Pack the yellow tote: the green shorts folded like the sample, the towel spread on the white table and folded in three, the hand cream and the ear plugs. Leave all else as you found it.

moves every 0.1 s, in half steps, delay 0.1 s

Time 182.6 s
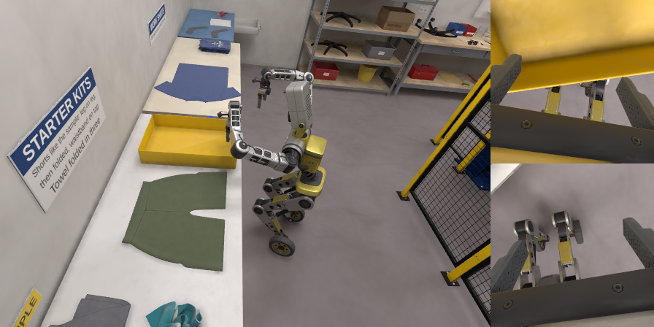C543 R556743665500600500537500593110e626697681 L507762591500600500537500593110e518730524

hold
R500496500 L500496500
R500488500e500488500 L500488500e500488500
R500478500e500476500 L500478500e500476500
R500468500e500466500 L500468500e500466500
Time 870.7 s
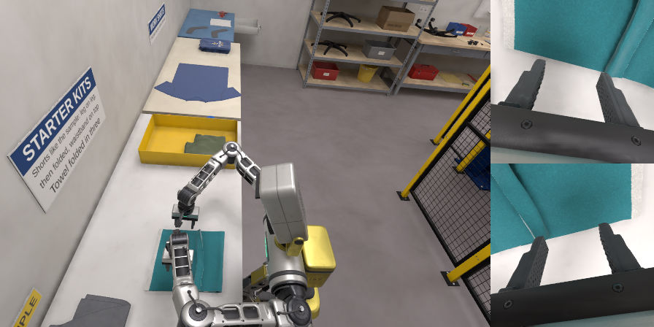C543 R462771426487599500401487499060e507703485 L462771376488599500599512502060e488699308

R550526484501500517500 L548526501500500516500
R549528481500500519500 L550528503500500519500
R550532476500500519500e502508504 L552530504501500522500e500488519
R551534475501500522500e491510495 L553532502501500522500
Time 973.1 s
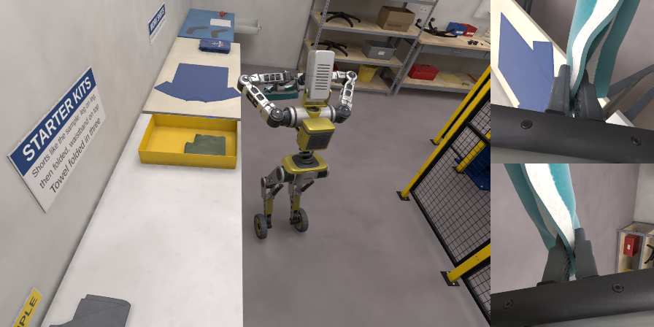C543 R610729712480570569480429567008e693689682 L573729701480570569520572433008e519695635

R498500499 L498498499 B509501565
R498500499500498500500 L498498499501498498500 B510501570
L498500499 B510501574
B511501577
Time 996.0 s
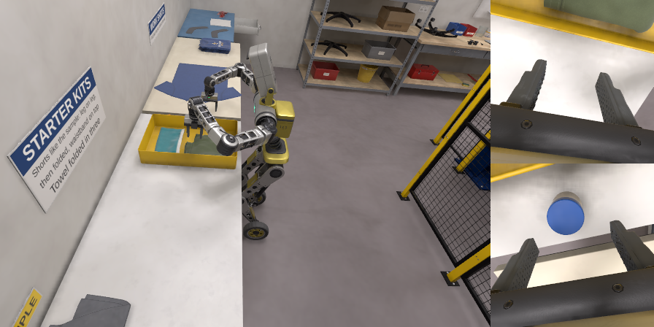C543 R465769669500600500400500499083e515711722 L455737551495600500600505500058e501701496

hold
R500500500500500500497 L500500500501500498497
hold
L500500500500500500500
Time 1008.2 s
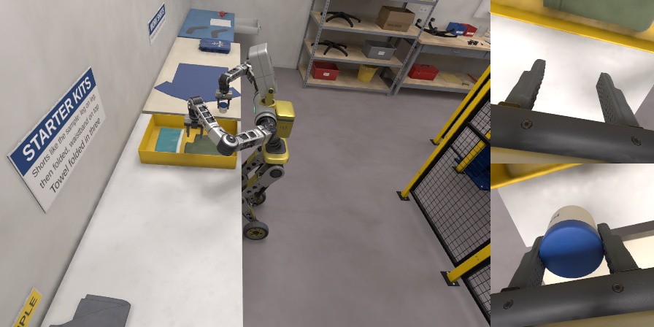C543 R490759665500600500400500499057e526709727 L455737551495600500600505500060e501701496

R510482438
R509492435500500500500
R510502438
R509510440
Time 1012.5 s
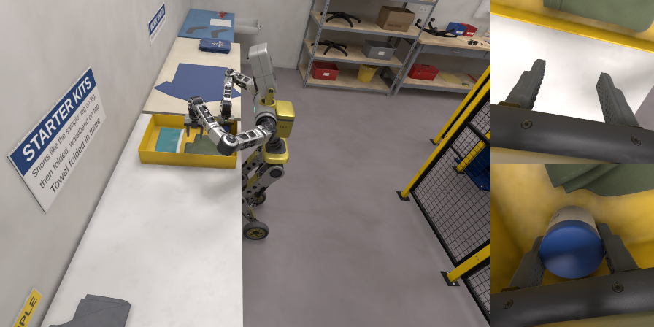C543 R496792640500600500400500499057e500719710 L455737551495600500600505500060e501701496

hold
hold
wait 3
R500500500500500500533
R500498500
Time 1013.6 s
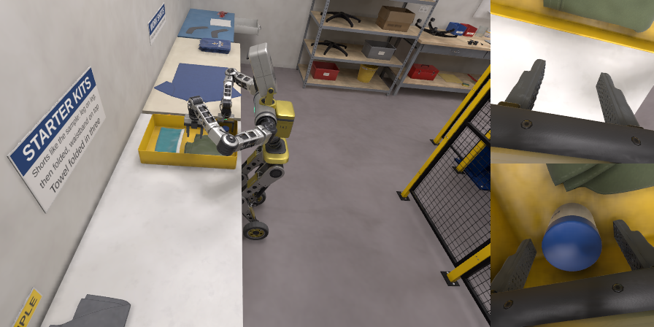C543 R496787640500600500400500499090e501717710 L455737551495600500600505500060e501701496

R500456500
R500456500
R500470500
hold
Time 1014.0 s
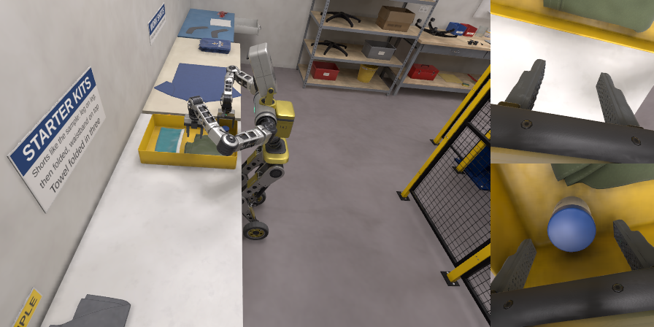C543 R496779640500600500400500499090e502713711 L455737551495600500600505500060e501701496

hold
hold
hold
R498478499500502500500
R497456498500504500500
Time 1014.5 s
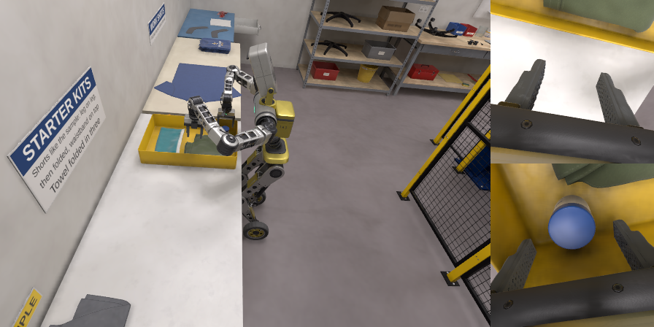C543 R496777640500600500400500500090e502712711 L455737551495600500600505500060e501701496

R494446499500506500500
R490448501500506500500
R484452504498510499500
R477454507496514500500e517474510
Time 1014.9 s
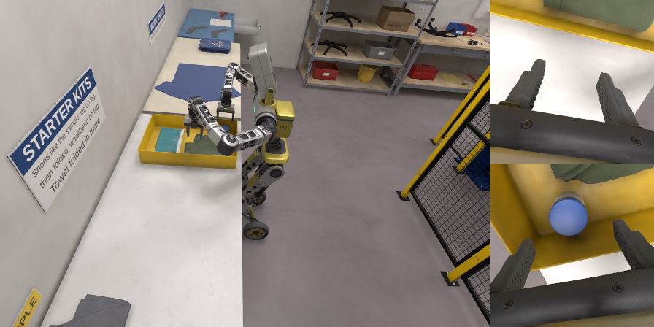C543 R494766640500600499400500505090e503707712 L455737551495600500600505500060e501701496

R461456514495518501500
R448458520495520501500
R437466527493522500500
R430476530492526502500
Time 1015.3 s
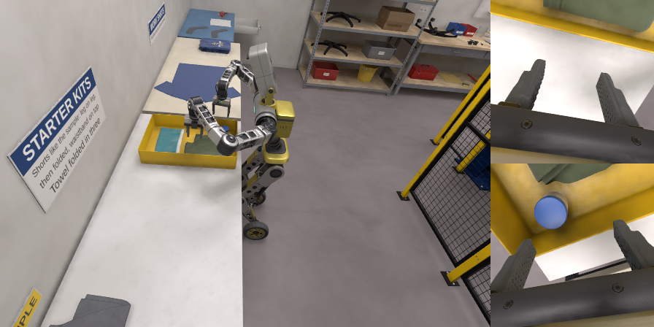C543 R483757644499600494402500520090e508704715 L455737551495600500600505500060e501701496

R426488532491528504500
R428498533490530505500
R425504534489532507500
R423504537489534510500
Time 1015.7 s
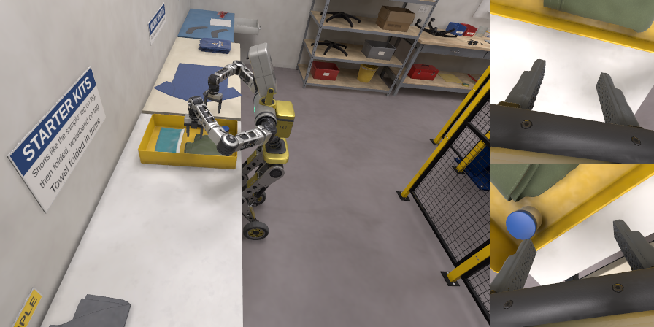C543 R467756651494599487409500541090e510706718 L455737551495600500600505500060e501701496

R420504538489534510500e509506508
R419504540488534509500e503502502
R419504540488534509500
R419506540488534509500
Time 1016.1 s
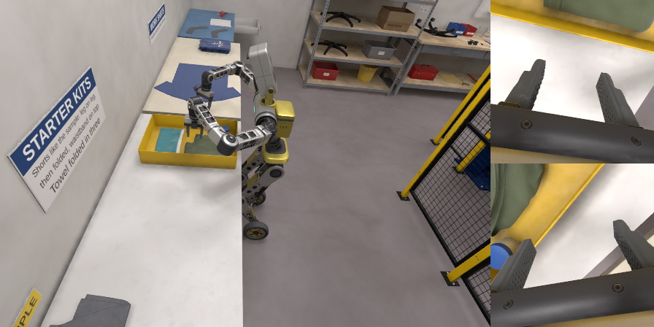C543 R450757659484597481422499563090e511708719 L455737551495600500600505500060e501701496

R420508538488532512500
R423510535488530512500
R422512532491526511500
R422518532493522512500
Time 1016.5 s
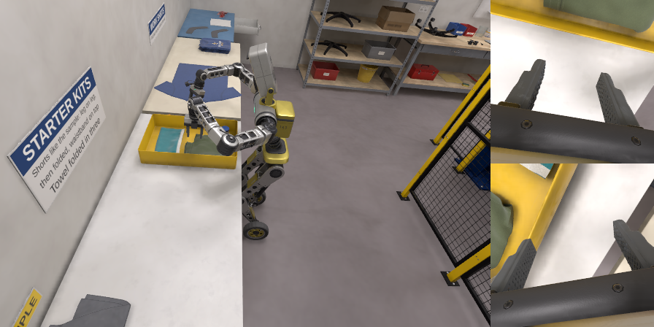C543 R433759666473594478438500578090e509711717 L455737551495600500600505500060e501701496

R424524528494522513500e481510486
R428528526494522513500e477512484
R433530522493520512500e480512483
R436530520493518512500
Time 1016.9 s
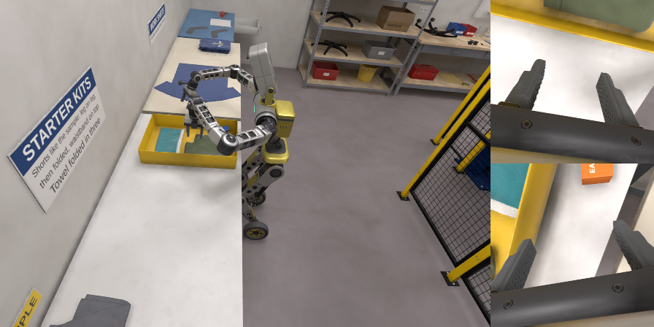C543 R417765672462590478451500587090e504713714 L455737551495600500600505500060e501701496

R443530517495516511500
R449530511496512510500
R455536505497510505500
R457538502498508503500
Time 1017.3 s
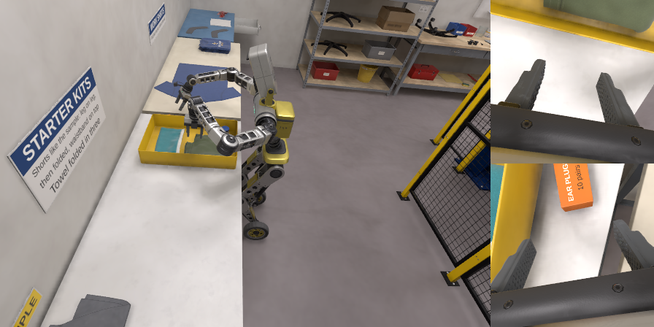C543 R406772675454587479460501592090e499717709 L455737551495600500600505500060e501702496

R463538499500506504500
R469534497500504504500
R482522498
hold
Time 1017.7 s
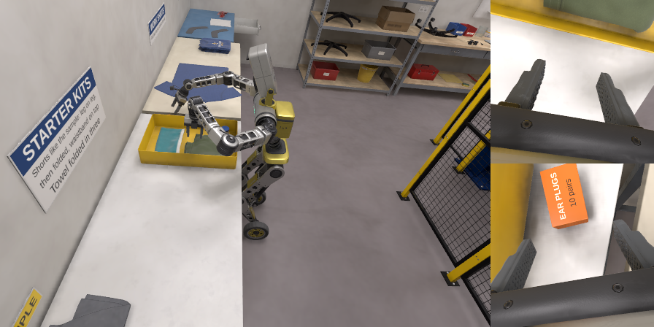C543 R399779674452586480463501593090e495721704 L455737551495600500600505500060e501702496

hold
hold
R476516485501498503500
R457532474501494503500
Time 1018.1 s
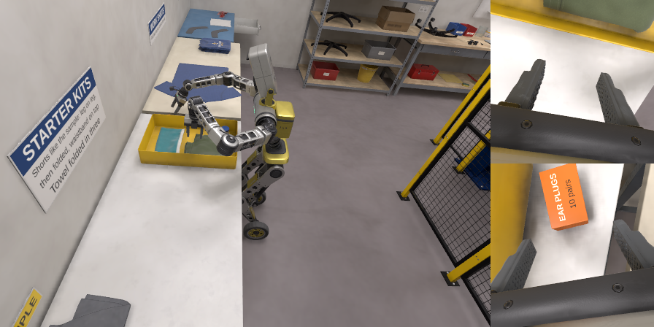C543 R398780673451585480462500593090e494722702 L455737551495600500600505500060e501702496

R457540474
R472536488
R487524494
hold
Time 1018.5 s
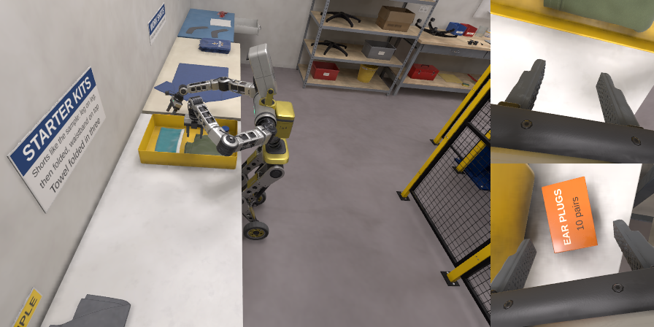C543 R391787670452585479460500592090e488727692 L455737551495600500600505500060e501702496

hold
hold
R498502499
R497506498
R495508497
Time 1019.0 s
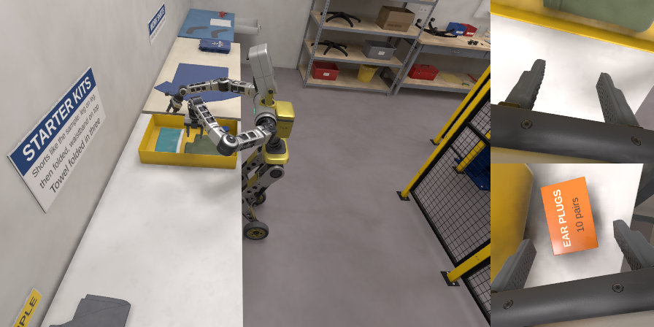C543 R391787669451585479460500592090e488728691 L455737551495600500600505500060e501702496

R495510497499500502500
R495510497
R494510499
R494510499
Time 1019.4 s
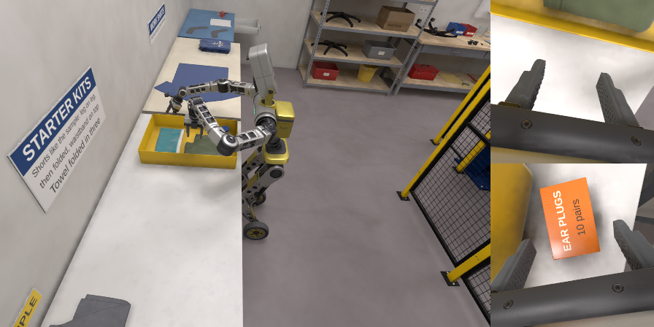C543 R390789669451584479460500592090e487729689 L455737551495600500600505500060e501702496

R495510497
R495510497
R494510499
R494510499
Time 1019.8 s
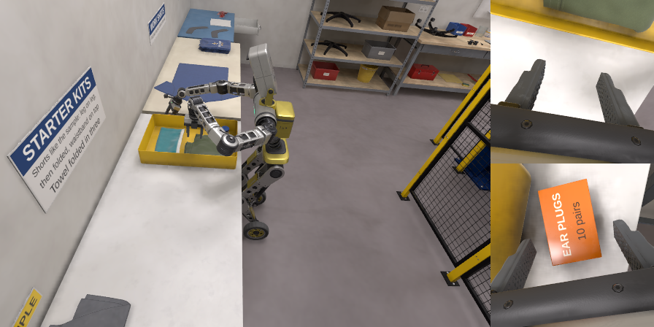C543 R389792668451584479460500592090e486731686 L455737551495600500600505500060e501702496

R494508499
R493508496
R493510496
R494512499
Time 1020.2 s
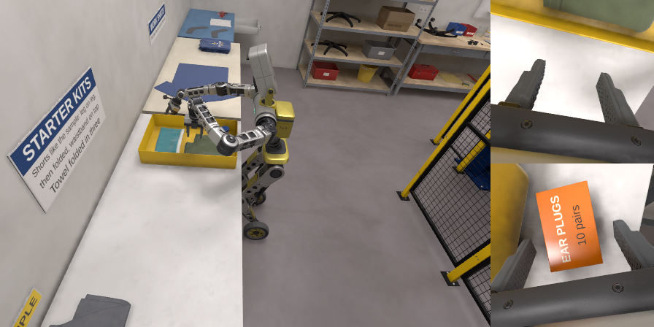C543 R387793668451584479460500592090e485732682 L455737551495600500600505500060e501702496

R494510499e491502469
R495508497
R495508497
hold
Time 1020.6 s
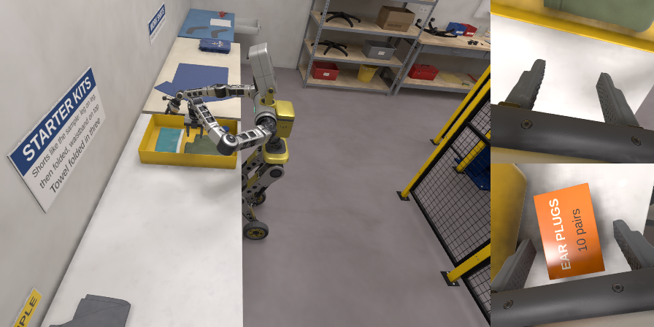C543 R386796667451584479460500592090e483733676 L455737551495600500600505500060e501701496

R500502500
hold
hold
R500500500500498500495
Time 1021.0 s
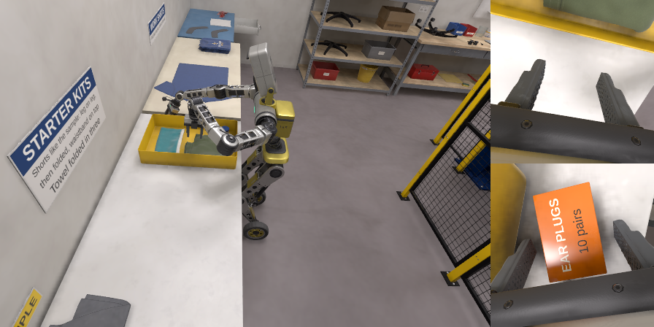C543 R386796667451584479461500592090e483733676 L455737551495600500600505500060e501701496

hold
R500500500500500500495
hold
R500500500500500500495
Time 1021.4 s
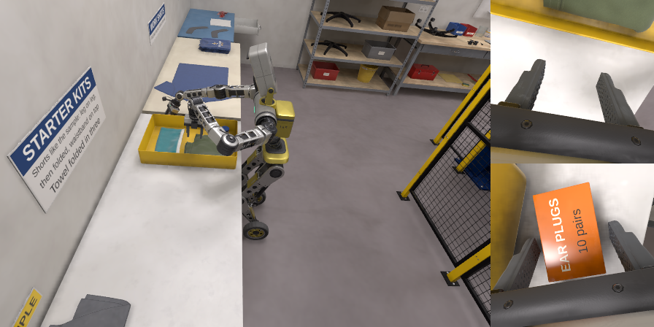C543 R386796667451584479460500592080e483733676 L455737551495600500600505500060e501701496

hold
R500500500500500500495
hold
R500500500500500500495
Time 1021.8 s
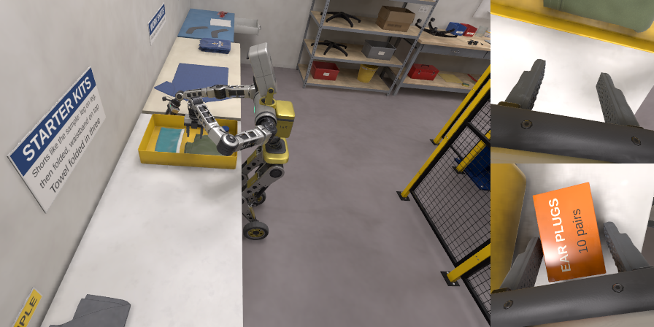C543 R386796667451584479460500592070e483733676 L455737551495600500600505500060e501701496

hold
R500500500500500500495
hold
R500500500500500500495
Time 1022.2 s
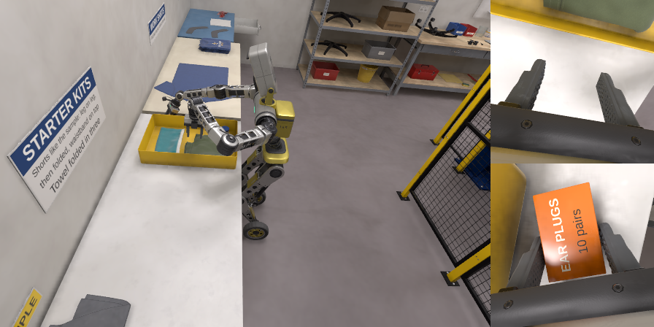C543 R386796667451584479460500592060e483733676 L455737551495600500600505500060e501701496

hold
R500500500500500500495
hold
hold
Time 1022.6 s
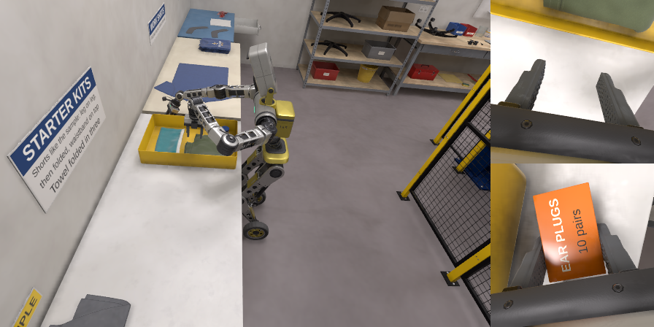C543 R386796667451584479460500592054e483733676 L455737551495600500600505500060e501701496

hold
R503482502500500500495
R507466504
R512456507
R514454504499502497500
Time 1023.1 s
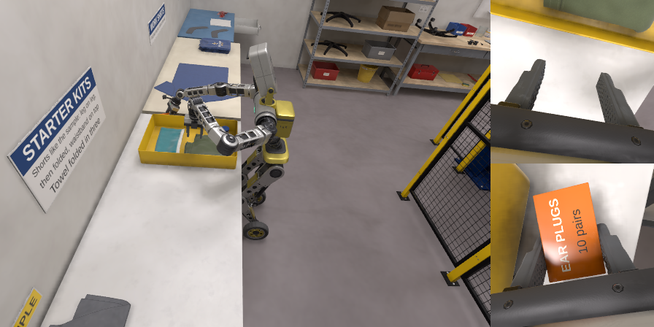C543 R387790668451584479460500592053e485730684 L455737551495600500600505500060e501701496

R514450504
R516444505498504499500
R517442506500506500500e514460542
R517440506500506500500
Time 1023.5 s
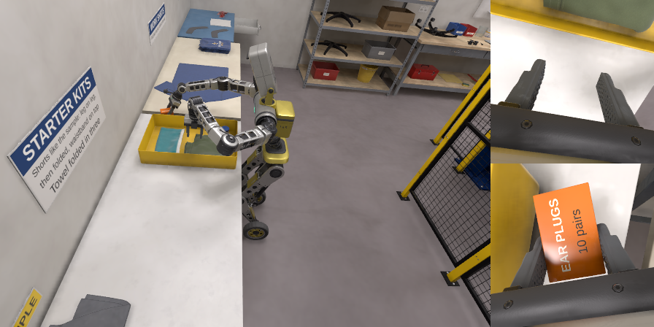C543 R391779669451585480463500593053e488723693 L455737551495600500600505500060e501701496

R520442503500506500500
R519446500500506500500
R519454495500516500500
R518458490500526500500
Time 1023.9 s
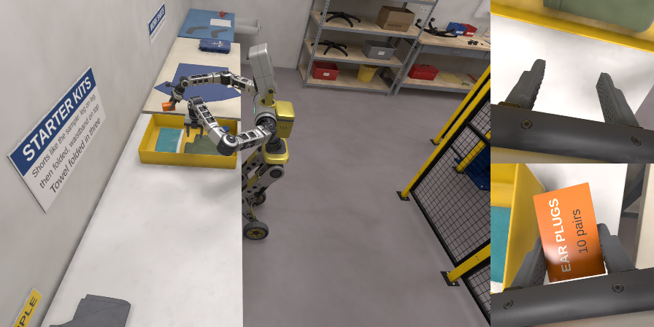C543 R395767669449585484470500595053e492716699 L455737551495600500600505500060e501701496

R520462486500530500500
R522462483500532500500
R524468480500534500500
R525470475500536500500e498464492
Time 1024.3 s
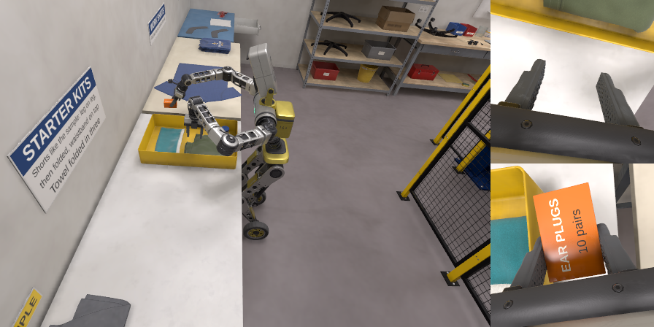C543 R400759666447585496493500600053e493710701 L455737551495600500600505500060e501701496

R526478473498536499500
R525484475500536500500
R525492475500536500500
R526494473500536500500
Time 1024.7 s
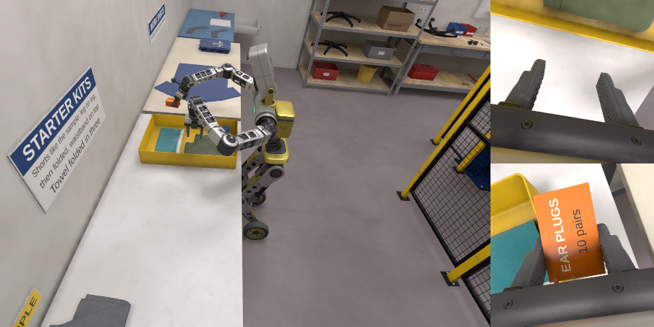C543 R405756660448585510520500598053e492704698 L455737551495600500600505500060e501701496

R527496472500538500500
R526496469500538500500
R526498469500536500500
R526498469500536500500
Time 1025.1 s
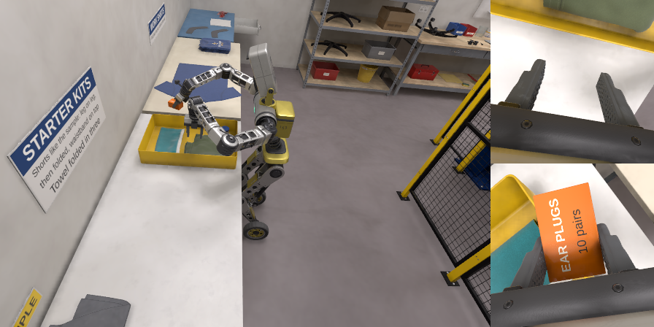C543 R411755654452584524545500589053e488703691 L455737551495600500600505500060e501701496

R528498470500538500500
R527498467500538500500e482490456
R526500469498536499500e484490457
R528500470500534500500
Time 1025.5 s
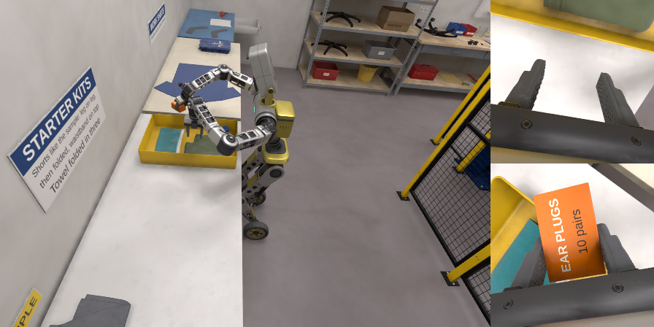C543 R417755648461585536568500573053e485701683 L455737551495600500600505500060e501701496

R527500472500534500500
R525500471500536500500
R526504469500534500500
R528506470500532500500
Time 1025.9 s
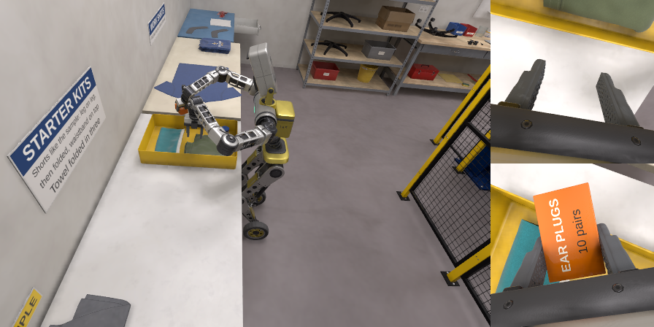C543 R422755641471585545585501553053e482701674 L455737551495600500600505500060e501701496

R527508472500532500500
R525510471500532500500
R524514472500530500500
R525516475500530500500
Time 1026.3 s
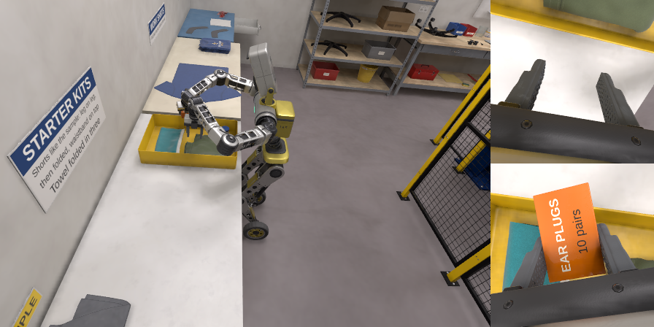C543 R428757635482585550595501532053e480704666 L455737551495600500600505500060e501701496

R521518480500528500500e495508469
R518520483500526500500e497500467
R515520488500524500500e498500473
R514522492500522500500e498506480
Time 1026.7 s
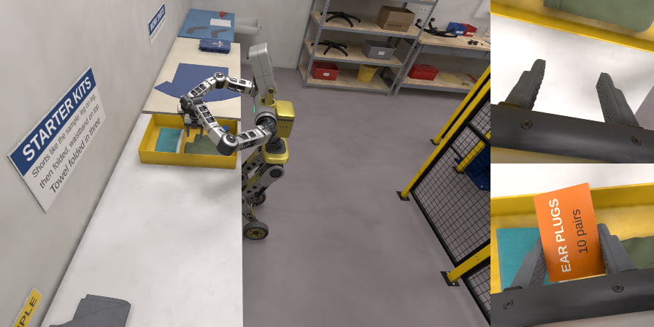C543 R432761632493585553599501512053e480705659 L455737551495600500600505500060e501701496

R512532496500516500500e497516489
R509542496500512500500e496524491
R507548497500510500500e496526488
R505546496500508500500
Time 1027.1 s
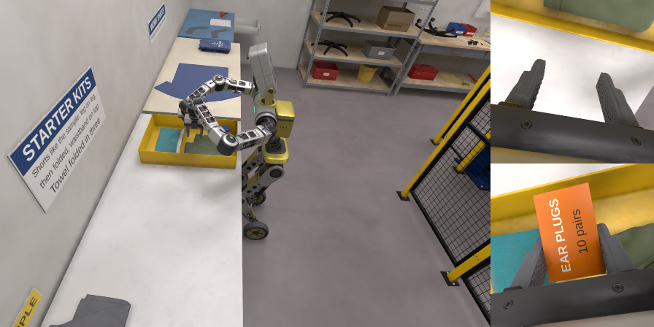C543 R434770631499585553600500502053e479709657 L455737551495600500600505500060e501701496

R503528499
R502510501500502500500
R500500500
hold
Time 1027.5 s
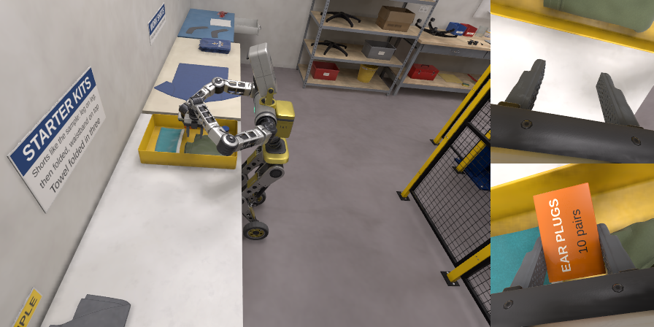C543 R435774631500585553600500499053e479712656 L455737551495600500600505500060e501701496

R500502500
R501512503
R501526505
R501538505
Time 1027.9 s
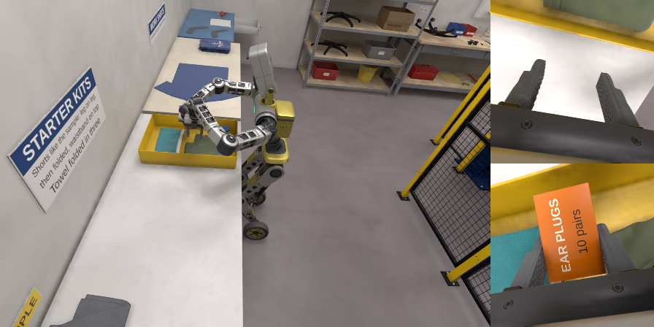C543 R435776631500585553600500499053e479713656 L455737551495600500600505500060e501701496

R501544505498500499500
R501546503
R501546503
R502540501
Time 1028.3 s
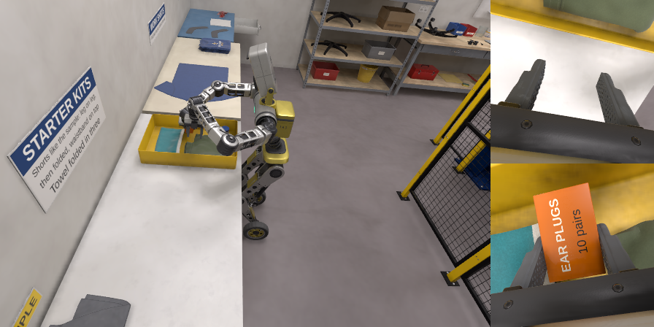C543 R435786632501585553600500499053e479719656 L455737551495600500600505500060e501701496

R500532500
R500520500
hold
hold
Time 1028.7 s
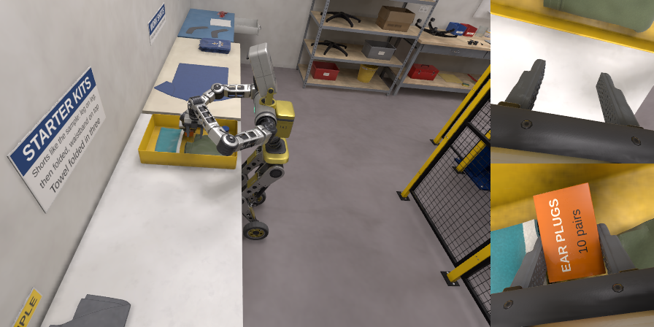C543 R435791632500585553600500499053e479722656 L455737551495600500600505500060e501701496

hold
R500502500
R500506500
R500510500
R500512500502498501500
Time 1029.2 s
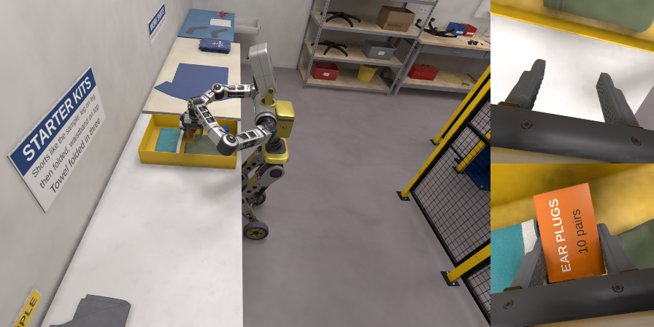C543 R435792632500585553600500499053e479722655 L455737551495600500600505500060e501701496

R500512500
R500512500
R500510500
R500508500
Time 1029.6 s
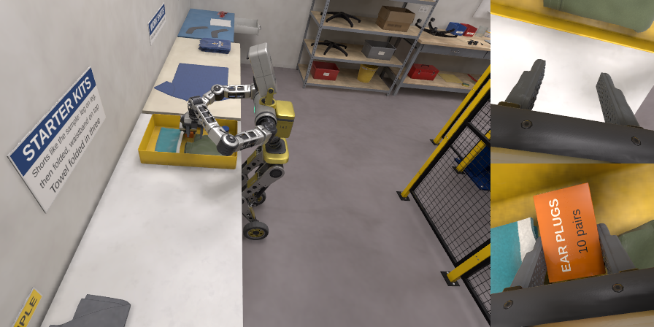C543 R435794632500585553600500500053e480724655 L455737551495600500600505500060e501701496

R500508500
R500508500
R500500500
hold
hold
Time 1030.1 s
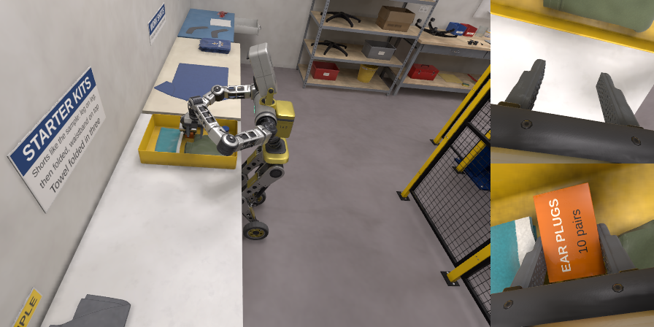C543 R435795632500585553600500500053e480724655 L455737551495600500600505500060e501701496

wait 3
R500500500500500500515
R500500500500502500510
R500498500498502499500
R500492500
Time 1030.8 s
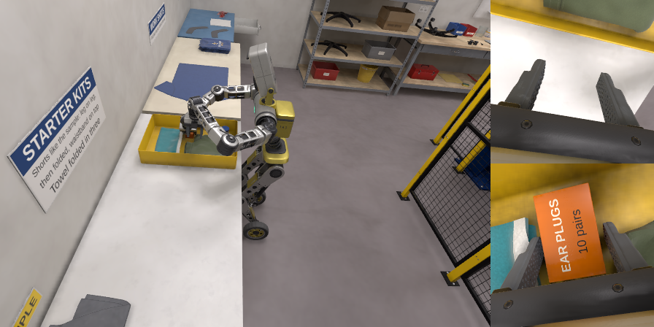C543 R435795632500585553600500499063e480724655 L455737551495600500600505500060e501701496

R500482500
R500476500
R500470500
R500466500
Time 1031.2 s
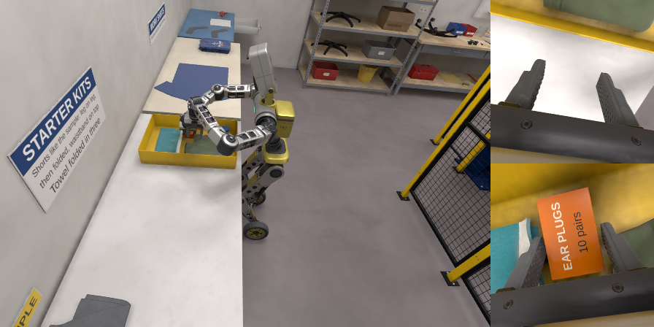C543 R435791632500585553600500499063e479722656 L455737551495600500600505500060e501701496

R500466500
R500478500
R500492500
hold
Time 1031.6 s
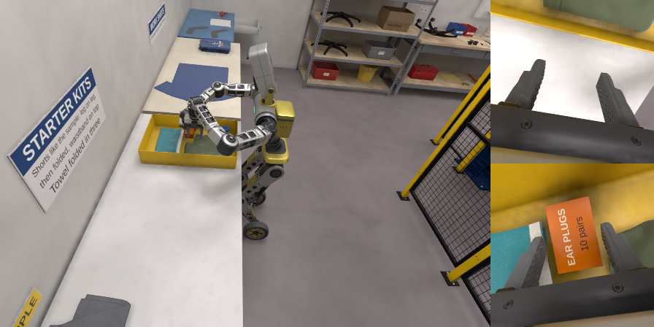C543 R435785632500585553600500499063e479719657 L455737551495600500600505500060e501701496

hold
R500478500498500499505
R501458498496500500510
R501444498495500501500
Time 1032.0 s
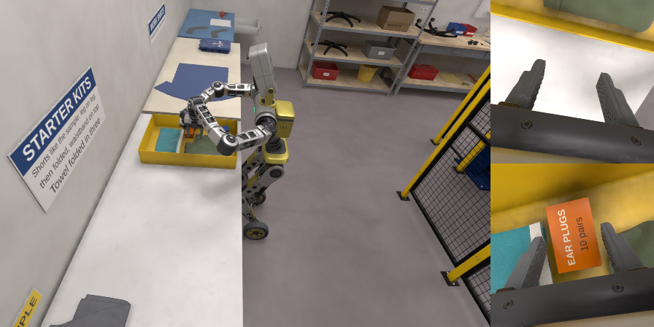C543 R435782632501585552600499499074e479717658 L455737551495600500600505500060e501701496

R504440498493498500506e502458520
R505432499490494501500
R510428499487490499507
R520426503483488497500
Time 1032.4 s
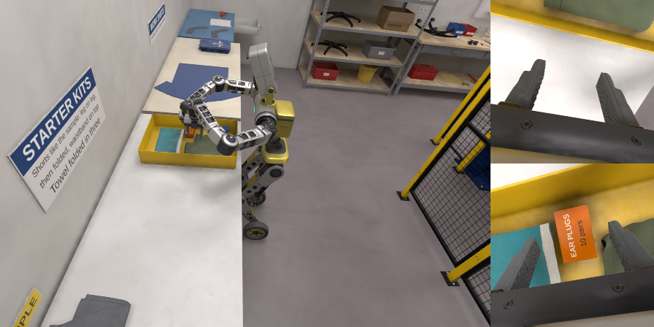C543 R436769632498589546600500503087e480708665 L455737551495600500600505500060e501701496

R528422508482486498503e519440556
R538426511479482499500e525436562
R543432514480482497500
R546440517482480496500
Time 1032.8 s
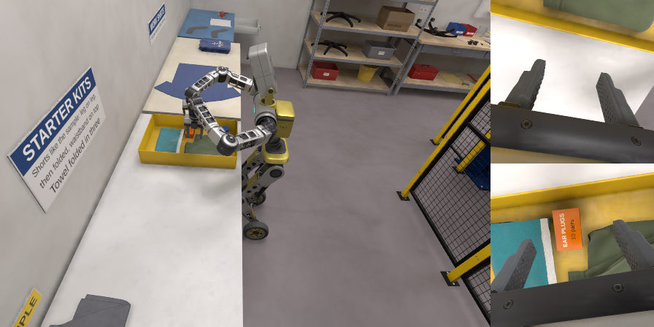C543 R443753633495594533599500515089e485697678 L455737551495600500600505500060e501701496

R548446518483478494500
R554452519483476494500
R556458523484476492500
R555466525485478493500
